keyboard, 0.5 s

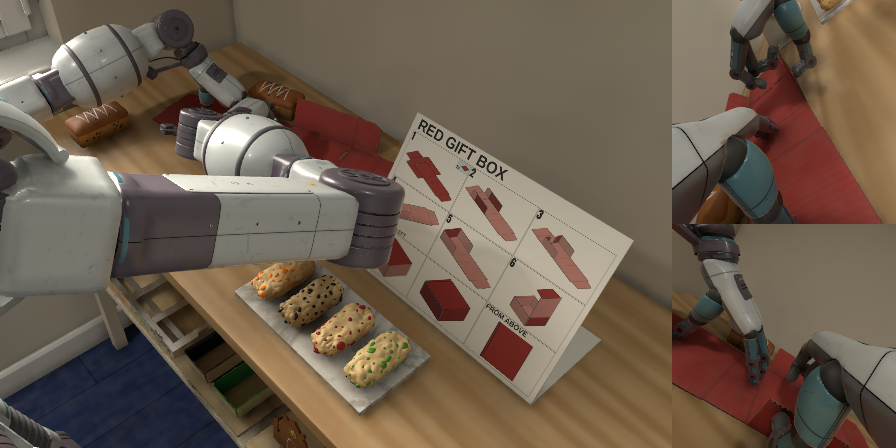R -160 877 1188, 22 91 36, 47 -42 78, 31, tips 24 23 135, 24 93 136, 8 54 93. L -243 925 1322, 6 98 17, -90 -2 43, 119, tips 17 17 150, 33 -152 143, 5 -158 149. Base. Camera 938, 0 68 73, 100 0 0

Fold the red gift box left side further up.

R> d24 f5 w40 k2 j1 x1
